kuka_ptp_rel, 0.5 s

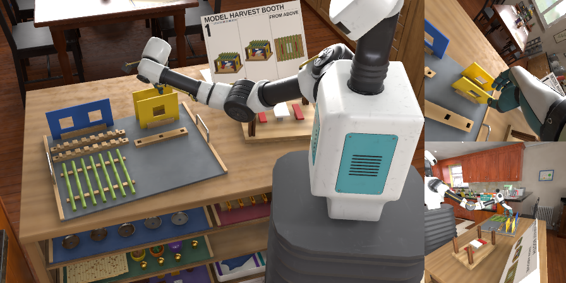R joints 42 27 58 -13 -84 43, 534 -568 165, -16 -8 -98, 46 -89 0, 26, tips 15 27 124, 21 67 125, 4 67 125, -12 68 122, -28 70 109. Torso joints 455. Base. Camera 196 796 1076, 9 -76 -64, -99 -10 -2

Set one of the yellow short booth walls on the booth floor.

PTP_REL {A1 0.55, A2 -0.22, A3 -3.06, A4 -0.27, A5 2.36, A6 0.45}
GRIP(26.2)
